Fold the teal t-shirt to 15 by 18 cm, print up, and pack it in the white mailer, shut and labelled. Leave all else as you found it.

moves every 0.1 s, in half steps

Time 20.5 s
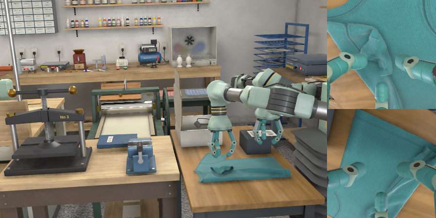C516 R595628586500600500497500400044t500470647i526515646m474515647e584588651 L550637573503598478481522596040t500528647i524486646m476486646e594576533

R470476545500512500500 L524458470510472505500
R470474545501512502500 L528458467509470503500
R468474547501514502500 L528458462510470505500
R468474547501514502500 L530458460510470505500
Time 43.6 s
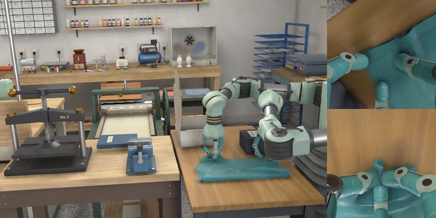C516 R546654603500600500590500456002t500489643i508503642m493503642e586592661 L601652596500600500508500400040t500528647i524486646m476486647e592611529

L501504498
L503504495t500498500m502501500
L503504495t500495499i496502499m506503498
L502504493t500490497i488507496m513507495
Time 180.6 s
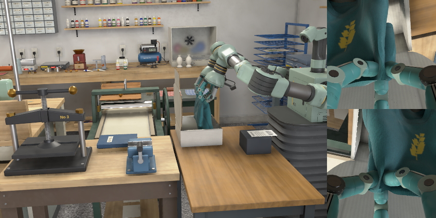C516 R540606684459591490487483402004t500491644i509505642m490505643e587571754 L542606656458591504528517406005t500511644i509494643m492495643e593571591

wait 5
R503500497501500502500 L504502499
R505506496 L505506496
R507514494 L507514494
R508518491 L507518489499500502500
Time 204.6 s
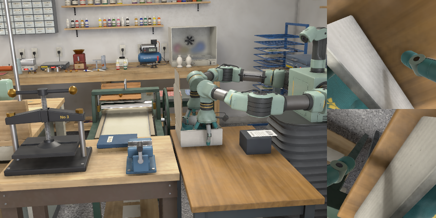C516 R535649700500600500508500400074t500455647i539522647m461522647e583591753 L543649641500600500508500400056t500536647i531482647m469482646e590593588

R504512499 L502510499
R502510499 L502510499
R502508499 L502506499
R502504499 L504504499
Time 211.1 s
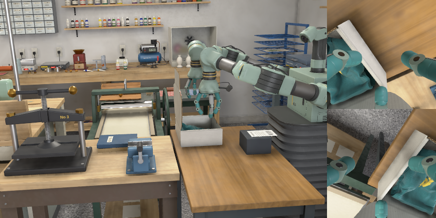C516 R537612714500600500508500400074t500455647i539523647m461522647e590567758 L544612628499600500508500400056t500536647i531482647m469482647e597568583

R502500485500496500500t500485500i513507500m487508500
R500500471500492500500
R496502457500488500500
R494504445500484500500
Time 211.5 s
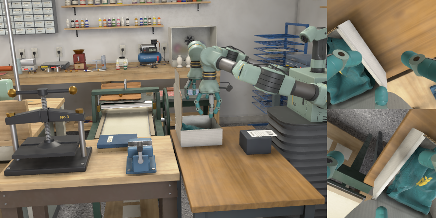C516 R537612710500600500512500401102t500441647i551529647m449529647e589567755 L544612628499600500508500400056t500536647i531482647m469482647e597568583

R494506437500480500500
R492506433500480500500
R492506433500480500500
R493506435501480502500
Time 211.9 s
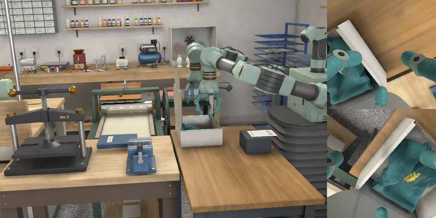C516 R535613699500600500523500403103t500440647i552530647m448530647e586567746 L544612628499600500508500400056t500536647i531482647m469482647e597568583

R492506440501480502500
R493508444498482501500
R493508448498482501500
R493510448498482501500
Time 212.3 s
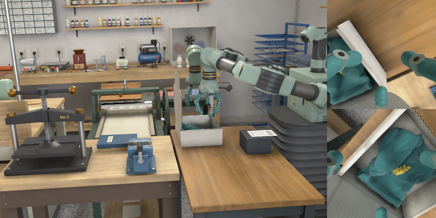C516 R533615689500600500534500406103t500440647i552530647m448530647e583568737 L544612628499600500508500400056t500536647i531482647m469482647e597568583

R492510446500480500500
R492512446500480500500
R492512446501480502500
R491512450501480502500
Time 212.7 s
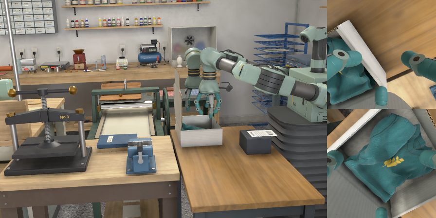C516 R532617679500600500545500411103t500440647i552530647m448530647e582569728 L544612628499600500508500400056t500536647i531482647m469482647e597568583

R492514454501482502500
R494516460500484500500
R494518466500486500500
R496518474498490501500
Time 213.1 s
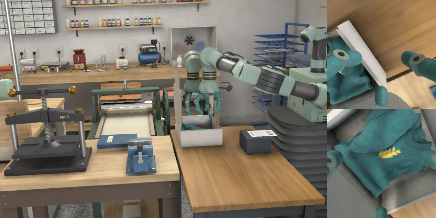C516 R530621672500600500554500416103t500440647i552530647m448530647e581571720 L544612628499600500508500400056t500536647i531482647m469482647e597568583

R497518482498494501500
R500522492
R501530498500498500500
R502538501
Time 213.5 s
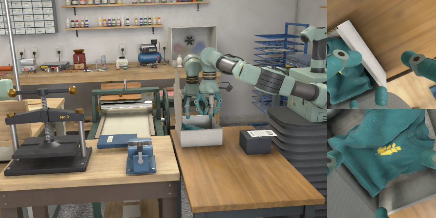C516 R529625669500600500557500418103t500440647i552530647m448530647e581574717 L544612628499600500508500400056t500536647i531482647m469482647e597568583

R501544502
R502548501
R502550501
R502546501
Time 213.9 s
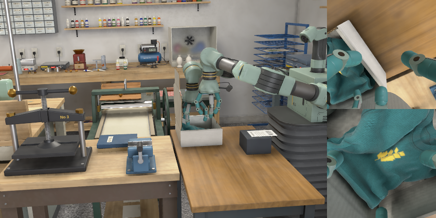C516 R529633669500600500557500418103t500440647i552530647m448530647e579579719 L544612628499600500508500400056t500536647i531482647m469482647e597568583

R502542501
R502532501
R502522501
R502510501
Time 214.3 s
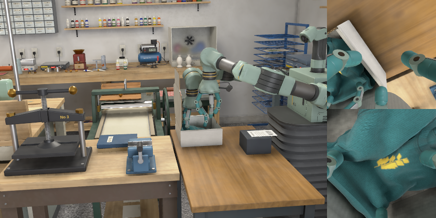C516 R529640669500600500557500418103t500440647i552530647m448530647e578583720 L544612628499600500508500400056t500536647i531482647m469482647e597568583

hold
R505500503
hold
hold
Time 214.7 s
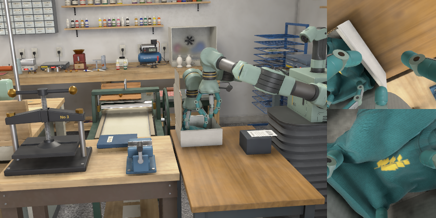C516 R529640669500600500557500418103t500440647i552530647m448530647e578583720 L544612628499600500508500400056t500536647i531482647m469482647e597568583

hold
R502498501
R502500501
R502502501
R504506501
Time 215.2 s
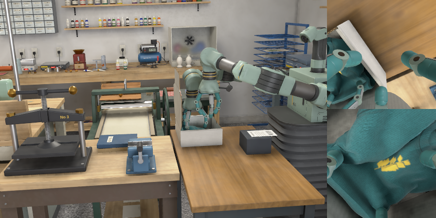C516 R529641669500600500557500418103t500440647i552530647m448530647e578584720 L544612628499600500508500400056t500536647i531482647m469482647e597568583

R504508501
R504510501
R502512501
R502512501
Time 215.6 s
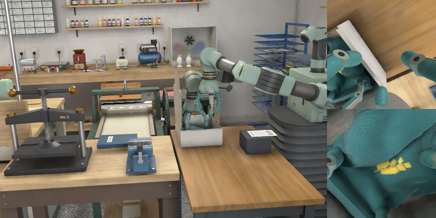C516 R529643669500600500557500418103t500440647i552530647m448530647e578585720 L544612628499600500508500400056t500536647i531482647m469482647e597568583

R502512501
R503512503
R503512503
R503512503
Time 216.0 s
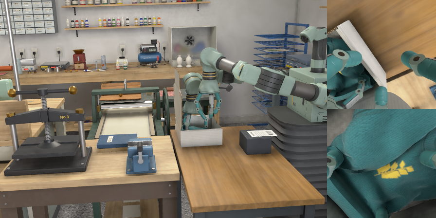C516 R529646669500600500557500418103t500440647i552530647m448530647e578586720 L544612628499600500508500400056t500536647i531482647m469482647e597568583

R504512501
R504512501
R502512501
R502510501
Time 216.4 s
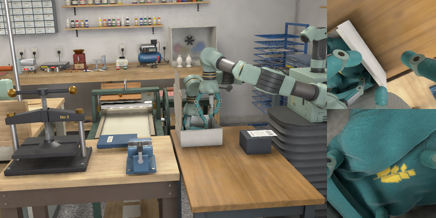C516 R529648669500600500557500418103t500440647i552530647m448530647e578588721 L544612628499600500508500400056t500536647i531482647m469482647e597568583

R502512501
R504512501
R502512501
R503508503
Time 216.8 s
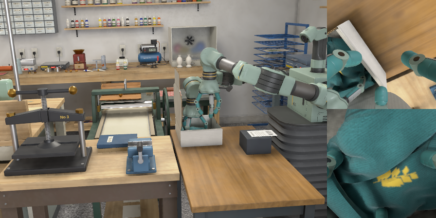C516 R529650669500600500557500418104t500440647i552530647m448530647e578589721 L544612628499600500508500400056t500536647i531482647m469482647e597568583

R503506503
R503506503
R502506501t500500499
R502498501500500500500
hold
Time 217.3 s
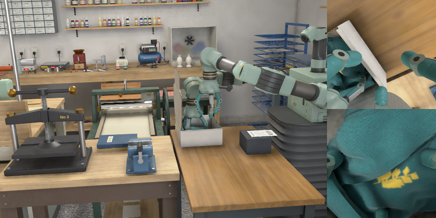C516 R529651669499600500557500418104t500440646i552530647m448530646e578590721 L544612628499600500508500400056t500536647i531482647m469482647e597568583

Rm500499500
hold
Rt500500501
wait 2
R505500503
hold
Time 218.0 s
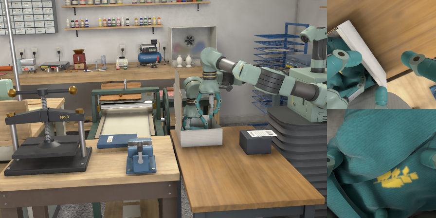C516 R529650669499600500557500418104t500440647i552530647m448530646e578590721 L544612628499600500508500400056t500536647i531482647m469482647e597568583

R507500502
R509500503
R511500503
R513500502m500500501
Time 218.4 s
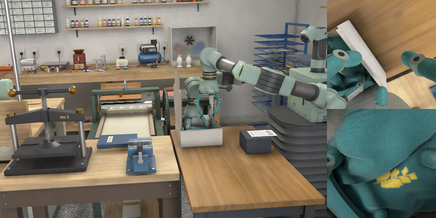C516 R530650670499600500557500418104t500440647i552530647m447530646e578590722 L544612628499600500508500400056t500536647i531482647m469482647e597568583

R513500502m501500501
R515500502
R515500502t500501500
R515500502m502500500
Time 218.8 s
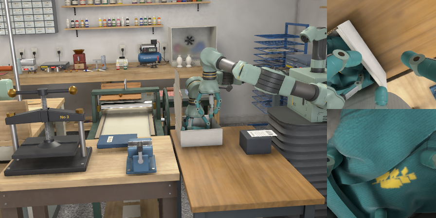C516 R531650670499600500557500418105t500439647i552530647m447530647e578589724 L544612628499600500508500400056t500536647i531482647m469482647e597568583

R515500502
R513500502t500503500i498499500m503500500
R513500500t500507500i493496500m507497500
R511500501t500510500i488494500m512494500
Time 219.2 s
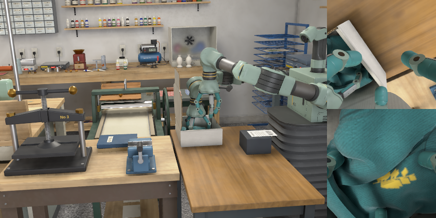C516 R533650670499600500557500418097t500443647i548527647m450528647e578589725 L544612628499600500508500400056t500536647i531482647m469482647e597568583

Ri491495500m510495500
R509500502i496498500m506497500
Rt500504500
hold
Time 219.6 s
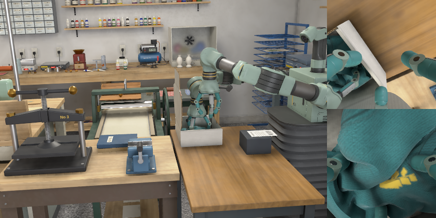C516 R534650670499600500557500418084t500449647i542524647m456525647e578589726 L544612628499600500508500400056t500536647i531482647m469482647e597568583

Rt500504500i499499499m503499500
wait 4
Rt500502500
Rt500499500i503502500m499501500
Rt500493500i508505500m494504500
Rt500488500i512507500m491506500
Rt500489500i510506500m491506500
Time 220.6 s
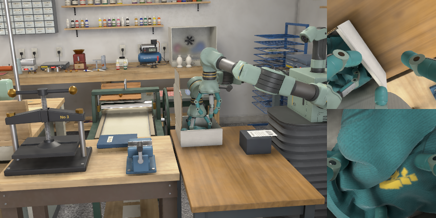C516 R534650670499600500557500418094t500445647i548528646m452527647e578589726 L544612628499600500508500400056t500536647i531482647m469482647e597568583

Rt500491500m492505500
Rt500494500m494504500
hold
hold
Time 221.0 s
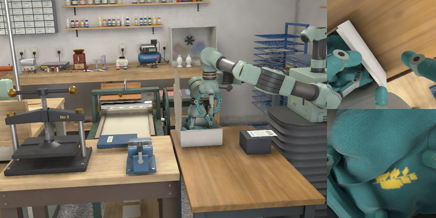C516 R534650670499600500557500418110t500436647i553531646m445532647e578589726 L544612628499600500508500400056t500536647i531482647m469482647e597568583

hold
Rm499501499
hold
Rt500500499
Rm500501500
hold
Rm501500500
Rt500500501
Rt500501501m501499500
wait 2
Rt500499500i502501500m499501501
R502496501
R502492499
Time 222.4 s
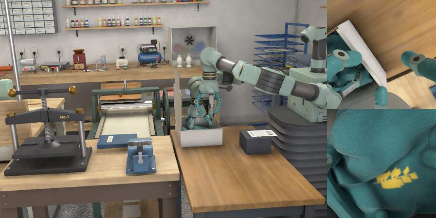C516 R534650670499600500557500418111t500437646i554532646m445532647e578589726 L544612628499600500508500400056t500536647i531482647m469482647e597568583

R502488499t500499500m499500500
R502488499m499500500
R502490501t500499500
hold
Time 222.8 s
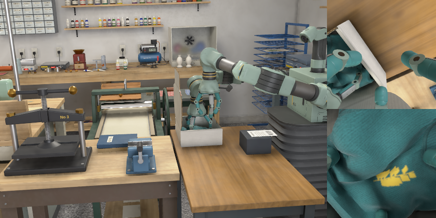C516 R534649670500600500557500418112t500436647i555532646m444532647e578588726 L544612628499600500508500400056t500536647i531482647m469482647e597568583

hold
hold
R502492501
R502486501
R502478501
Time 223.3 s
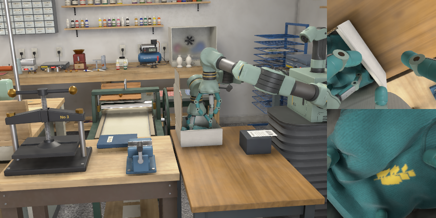C516 R534648670500600500557500418112t500436647i555532646m444532647e578588726 L544612628499600500508500400056t500536647i531482647m469482647e597568583

R504470501
R504460501
R504454501
R502448501
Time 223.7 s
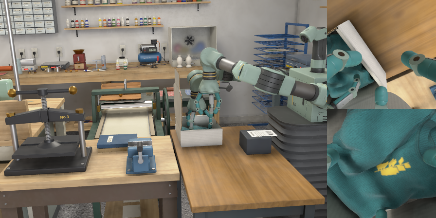C516 R534641670500600500557500418112t500436647i555532646m444532647e578584725 L544612628499600500508500400056t500536647i531482647m469482647e597568583

R502444501
R502442499
R502442501
R502444501
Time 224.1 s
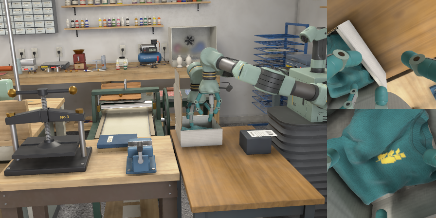C516 R534632670500600500557500418112t500436647i555532646m444532647e579578724 L544612628499600500508500400056t500536647i531482647m469482647e597568583

R502448501
R502454501
R505460503500502500500t500505500i496498500m503498500
R505466509500504500500t500513500i489494500m510495500
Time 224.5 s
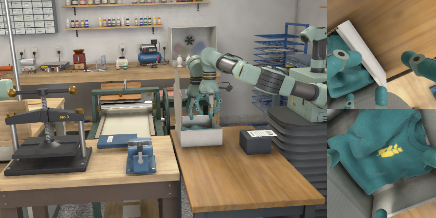C516 R534624670500600500557500418107t500439647i553531646m446531647e581573723 L544612628499600500508500400056t500536647i531482647m469482647e597568583

R505470517500506500500i489494500m510495500
R507474531500510500500i489494500m510495500
R509474545500516500500t500504500i490494500m510494500
R510474560500522500500t500503500i490494500m510494500
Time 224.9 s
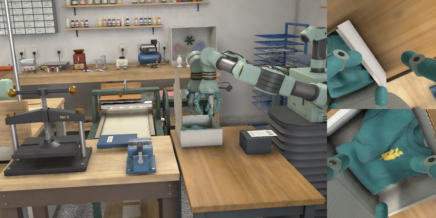C516 R534620675500600500551500414080t500449647i539523646m459524647e582570727 L544612628499600500508500400056t500536647i531482647m469482647e597568583

R511474572500526500500t500505500i496497500m510494500
R514476579500528500500t500510500i496497500m504497500
R515476585500530500500t500504500i499499500
R514478588500532500500t500507499i488493498m511494497
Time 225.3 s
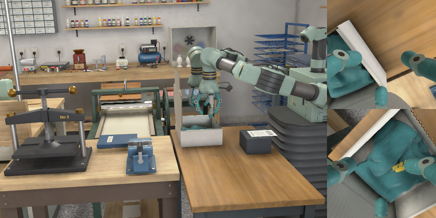C516 R536616689499600500535500407066t500457647i535520646m465520647e584568739 L544612628499600500508500400056t500536647i531482647m469482647e597568583

R514480588499532498500t500503500i498499500m502499500
R513482586499530498500i499500500m501499500
R514484579500528500500t500502501i504502501m497502501
R513486569500526500500t500502500
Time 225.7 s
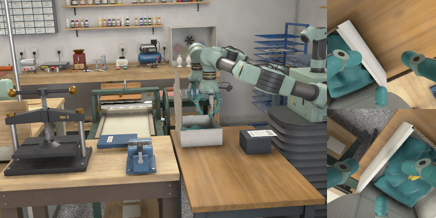C516 R537613703500600500518500402059t500461647i532518646m468518647e587567751 L544612628499600500508500400056t500536647i531482647m469482647e597568583

R512488559502522499500i501501500
R509490545502516499500
R507492531500512500500
R505494515
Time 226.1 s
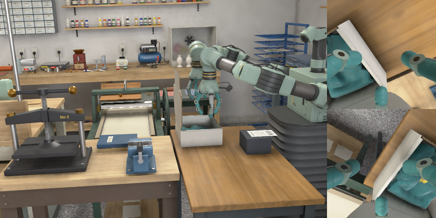C516 R538612711500600500508500400059t500462646i533519646m468519647e590566758 L544612628499600500508500400056t500536647i531482647m469482647e597568583

hold
hold
hold
R503502495t500496500i504502500m496502500 L503500503t500503500i503498500m497499500
R502506491t500494500i506503500m494503500 L502504508t500507500i506496500m494497500
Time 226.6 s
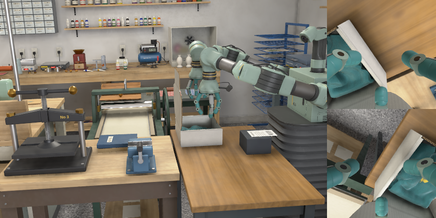C516 R538612711500600500507500400064t500460646i534520646m466520647e590566758 L544612628499600500508500400059t500538647i532481647m468481647e597568583

R501512483 L501512518
R501518475 L501520525
R502524466 L502528533
R501530462502500499500 L501532537i501500500
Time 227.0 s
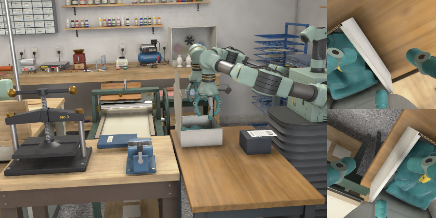C516 R538616707500600500508500400072t500456646i538522646m462522647e589568756 L544616633500600500508500400069t500543647i537478647m464479647e595570585

R500534460 L501536539
R501536462 L501536537
R502538464 L500540535
R503538468 L502538533
